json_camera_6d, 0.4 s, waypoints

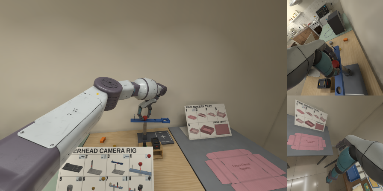R 755 167 155, 0 96 30, 41 -27 87, 119, tips 21 -13 152, 30 130 154, 6 130 155. L 10 170 796, -1 96 29, 91 -11 39, 35, tips 21 -28 153, 30 -84 155, 5 -84 155. Base. Head 25 17. Camera 1451, 0 -95 -30
{"right": {"position": [0.755, 0.167, 0.155], "rotation": [-0.910, -0.123, 0.396, 0.415, -0.269, 0.869], "gripper": 0.119, "thumb": [0.021, -0.013, 0.152], "index": [0.030, 0.130, 0.154], "middle": [0.006, 0.130, 0.155]}, "left": {"position": [0.010, 0.170, 0.796], "rotation": [-0.408, -0.274, 0.871, 0.913, -0.109, 0.394], "gripper": 0.035, "thumb": [0.021, -0.028, 0.153], "index": [0.030, -0.084, 0.155], "middle": [0.005, -0.084, 0.155]}, "base": [0.000, 0.000, 0.000], "head": [0.428, 0.302]}

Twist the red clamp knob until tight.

{"right": {"position": [0.755, 0.167, 0.154], "rotation": [-0.910, -0.124, 0.396, 0.415, -0.270, 0.869], "gripper": 0.119, "thumb": [0.021, -0.013, 0.152], "index": [0.030, 0.130, 0.154], "middle": [0.006, 0.130, 0.155]}, "left": {"position": [0.011, 0.169, 0.796], "rotation": [0.089, -0.290, 0.953, 0.996, 0.039, -0.081], "gripper": 0.017, "thumb": [0.022, -0.041, 0.151], "index": [0.030, -0.077, 0.153], "middle": [0.006, -0.081, 0.153]}, "base": [0.000, 0.000, 0.000], "head": [0.428, 0.302]}
